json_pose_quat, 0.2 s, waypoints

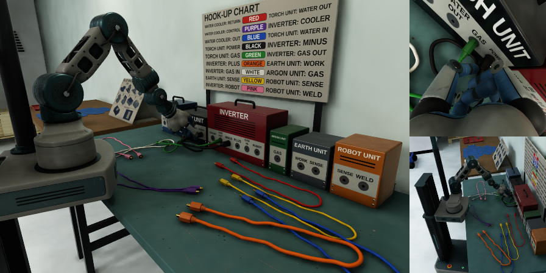R 535 343 57, 64 17 -75, 27 -96 0, 9, tips 0 -10 156, -12 0 127, 0 18 156, 24 0 97. Base. Camera 138 -742 391, 37 88 -28, 92 -39 -2
{"arm": {"position": [0.535, 0.343, 0.057], "rotation": [0.046, -0.926, -0.127, -0.352], "gripper": 0.009, "thumb": [0.000, -0.010, 0.156], "index": [-0.012, 0.000, 0.127], "middle": [0.000, 0.018, 0.156], "ring": [0.024, 0.000, 0.097]}, "base": [0.000, 0.000, 0.000]}

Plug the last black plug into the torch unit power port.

{"arm": {"position": [0.536, 0.343, 0.056], "rotation": [0.046, -0.926, -0.128, -0.353], "gripper": 0.000, "thumb": [0.000, -0.007, 0.154], "index": [-0.013, 0.000, 0.127], "middle": [0.000, 0.011, 0.153], "ring": [0.023, 0.000, 0.099]}}
